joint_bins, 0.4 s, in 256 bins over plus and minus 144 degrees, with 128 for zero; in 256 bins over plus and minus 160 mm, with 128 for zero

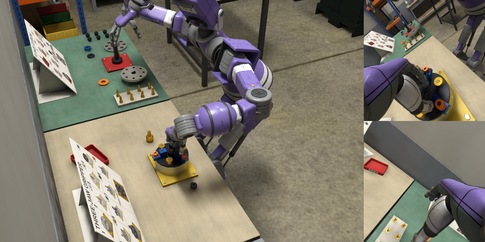R joints 132 47 -50 125 -94 116 -110, 422 -156 331, 0 0 -100, 100 0 0, 96, tips 15 -12 123, 21 106 124, 4 106 125, -13 107 122. L joints 140 81 -108 87 130 -87 -87, 428 391 125, 1 0 -100, 3 100 0, 32, tips 15 -23 124, 24 -70 125, 6 -70 125, -10 -41 66. Torso joints 358. Base. Camera 887 1447 1211, -32 -70 -64, -90 43 -2

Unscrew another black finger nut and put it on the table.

128 128 128 128 128 128 128 255 128 128 128 128 128 128 128 128 128 128 128 128 126 115 128 121 123 108 93 84 128 128 128 128 128 128 128 128 128 128 128 128 127 128 128 128
